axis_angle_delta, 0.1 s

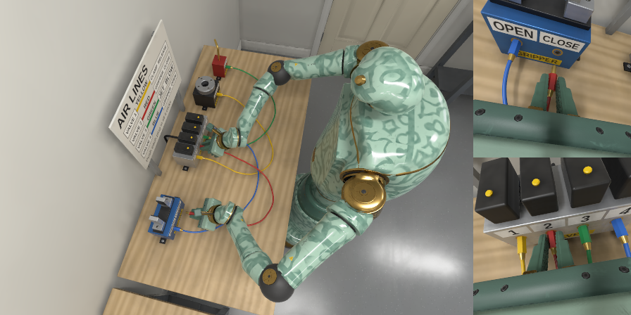R 603 29 59, 73 1 -68, 3 -100 2, 13. L 558 320 57, 75 0 -66, 2 -100 1, 13. Base. Camera 300 517 1147, 13 -39 -91, -97 -24 -4

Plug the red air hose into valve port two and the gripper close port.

right position: -0.3 -0.1 0.0; rotation: -0.32 0.77 -0.56 0.4; gripper: 0.0
left position: 0.0 0.0 0.0; gripper: 0.0
